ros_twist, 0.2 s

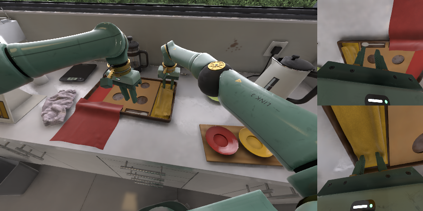R 688 -184 22, 5 -2 -100, 41 91 0, 31. L 516 24 131, -5 -7 -100, 63 77 -9, 28. Base. Head -12 48. Camera 169 -16 457, 65 -14 -74, -21 -98 0

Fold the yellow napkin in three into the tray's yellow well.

right_twist: {linear: {x: -0.004, y: -0.008, z: 0.000}, angular: {x: 0.00, y: 0.00, z: 0.00}}
right_gripper: {position: 0.035}
left_twist: {linear: {x: 0.000, y: 0.000, z: 0.000}, angular: {x: 0.00, y: 0.00, z: 0.00}}
left_gripper: {position: 0.028}
cmd_vel: {linear: {x: 0.000, y: 0.000}, angular: {z: 0.00}}
head: {pan: 0.00, tilt: 0.00}
